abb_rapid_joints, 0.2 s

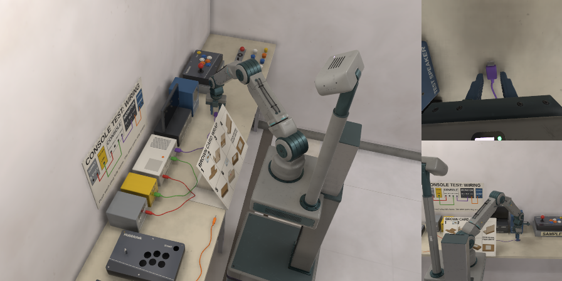R joints 35 54 -4 84 4 43 38, 531 -368 26, 0 0 -100, -98 -19 0, 33. Torso joints 595. Base. Camera 28 1195 1505, 22 -66 -72, -94 -33 1
MoveAbsJ [35.5,53.6,-3.7,83.7,4.5,42.7,38.0], vmax, fine, tool0;
g_MoveTo 32.8;
Set_torso [595.4];
Set_base [0.0,0.0,0.0];

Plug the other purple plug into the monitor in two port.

MoveAbsJ [35.5,54.5,-3.5,83.6,4.4,41.9,38.1], vmax, fine, tool0;
